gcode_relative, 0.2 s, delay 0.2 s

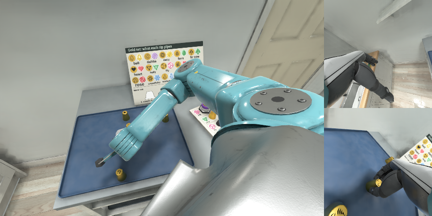R 404 -208 856, 0 0 -100, 85 -52 0, 24, tips 15 24 125, 21 63 125, 4 63 126. L 520 226 1426, 0 0 -100, -100 0 0, 96, tips 15 12 123, 21 -106 124, 4 -106 125. Base. Head -52 46. Camera 104 -63 1405, 43 -55 -72, -79 -62 0

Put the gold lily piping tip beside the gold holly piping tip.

T1 G91 G1 X0.3 Y-0.4 Z8.8 A0.0 B0.0 C0.0 S7.9
